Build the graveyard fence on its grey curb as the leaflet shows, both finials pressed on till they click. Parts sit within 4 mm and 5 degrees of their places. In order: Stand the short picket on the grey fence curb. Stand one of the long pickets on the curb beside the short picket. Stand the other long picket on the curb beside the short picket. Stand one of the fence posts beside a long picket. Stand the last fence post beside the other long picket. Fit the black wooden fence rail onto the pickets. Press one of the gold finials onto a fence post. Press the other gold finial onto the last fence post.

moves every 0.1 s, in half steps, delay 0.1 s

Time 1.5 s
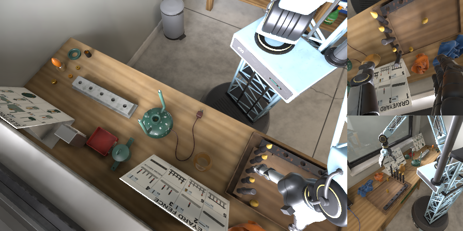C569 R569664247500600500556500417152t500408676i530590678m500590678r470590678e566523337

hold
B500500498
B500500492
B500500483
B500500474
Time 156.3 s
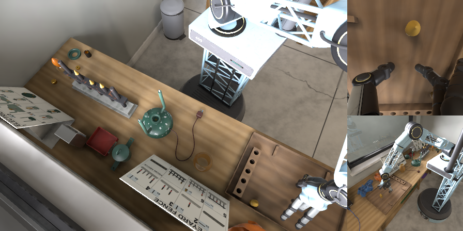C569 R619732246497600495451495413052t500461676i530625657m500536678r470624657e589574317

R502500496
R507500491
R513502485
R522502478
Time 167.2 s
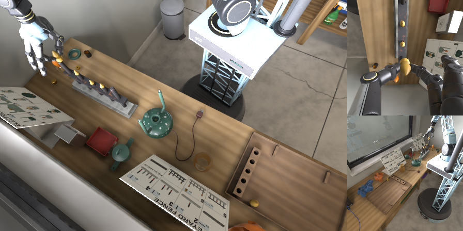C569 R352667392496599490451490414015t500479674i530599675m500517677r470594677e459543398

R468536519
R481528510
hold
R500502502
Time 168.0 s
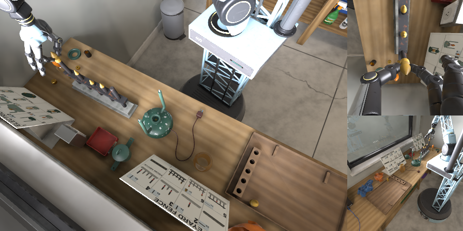C569 R345673396495599490451489414015t500479674i530599675m500517677r470594677e451550401

R496500496511500495500
R498502496506500497500
hold
R500502502
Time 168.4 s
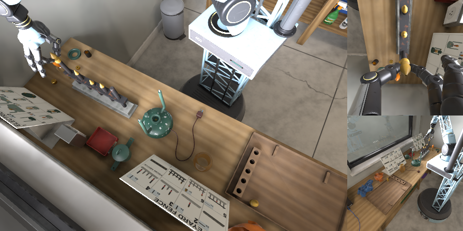C569 R345674395498600495450495413015t500479674i530599675m500517677r470594677e450552397

R500504500
R500506500
R502504500
R500504500
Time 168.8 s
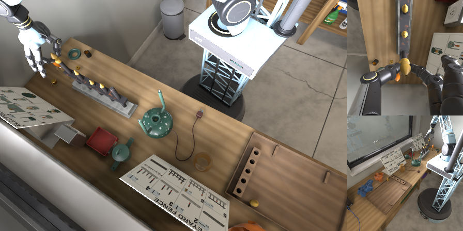C569 R345674395498600495450495413015t500479674i530599675m500517677r470594677e450553397

R500504498
R500504500
R500504500
R502504500
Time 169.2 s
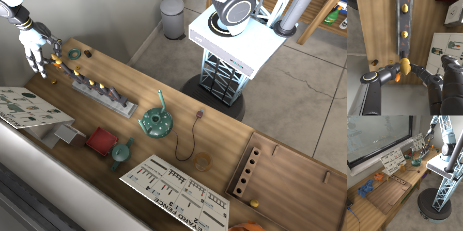C569 R345675395498600495450495413015t500479674i530599675m500517677r470594677e449553397

R502504500
R500504500
R500504500
R500504500
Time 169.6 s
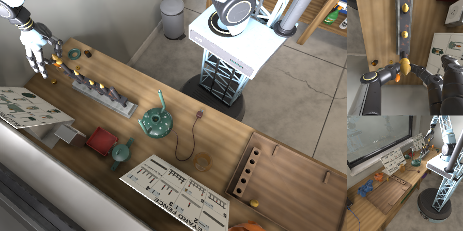C569 R345676395498600495450495413015t500479674i530599675m500517677r470594677e449553397

R500504500
R500504500
R500504500
hold
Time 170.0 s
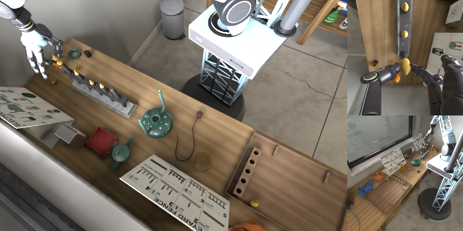C569 R345677395498600495450495413015t500479674i530599675m500517677r470594677e449554397

R500502500
R500504500
R500506500
R500504500
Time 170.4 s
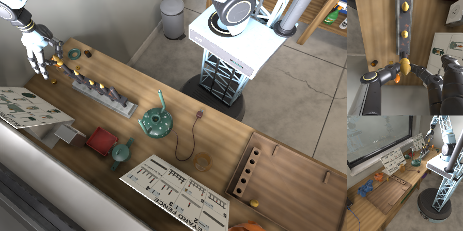C569 R345678395498600495450495413015t500479674i530599675m500517677r470594677e449554397

R500504500
R500506500
R500506500
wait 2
R502506500
R502508500
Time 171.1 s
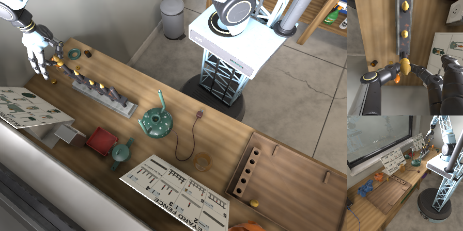C569 R345679395498600495450495413015t500479674i530599675m500517677r470594677e448554397

R500510500
hold
hold
Rm500467483
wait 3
R502508500
R502506498
R500502498
R500500498
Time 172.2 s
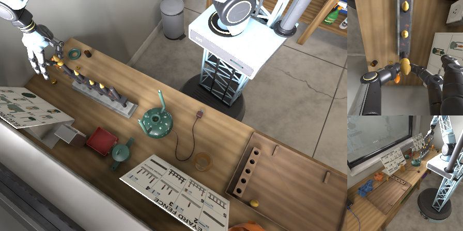C569 R345679395498600495450495413015t500479674i530599675m500517677r470594677e448554397

R500498500
R500496502
R500494500
R500494500
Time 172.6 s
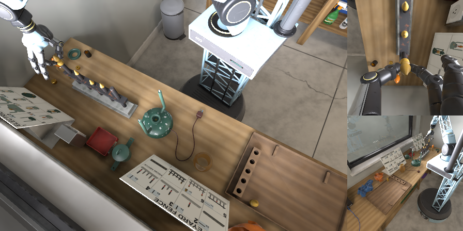C569 R345678395498600495450495413015t500479674i530599675m500517677r470594677e448554397

hold
R500498500
R500498500
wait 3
R500500500
R500502500
